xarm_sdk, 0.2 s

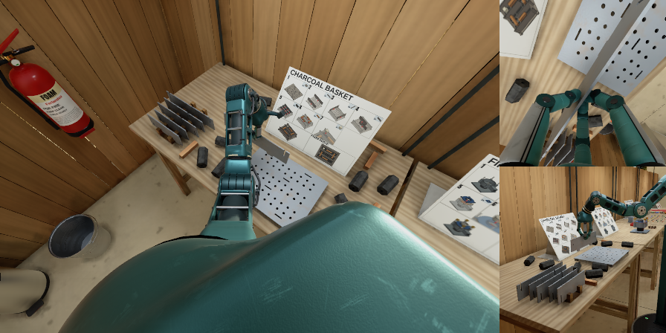R 461 -413 166, 0 0 -100, -17 99 0, 0, tips 0 -11 152, 6 3 151, -5 3 151. Base. Camera 81 -47 805, 38 -35 -86, -67 -74 0
arm.set_servo_cartesian([461.2, -413.2, 165.9, -179.9, 0.3, -170.1])
arm.set_gripper_position(0)
arm.move_thumb(0.0, -11.4, 152.5)
arm.move_index(5.5, 3.2, 151.5)
arm.move_middle(-5.4, 3.1, 151.0)
base.move(0.0, 0.0, 0.0)

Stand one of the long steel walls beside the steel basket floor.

arm.set_servo_cartesian([429.7, -436.2, 161.7, -179.6, -0.1, -170.1])
arm.set_gripper_position(133)
arm.move_thumb(0.0, 12.9, 137.6)
arm.move_index(-20.1, -11.6, 129.7)
arm.move_middle(20.4, -11.8, 129.9)
base.move(0.1, 0.0, 0.0)
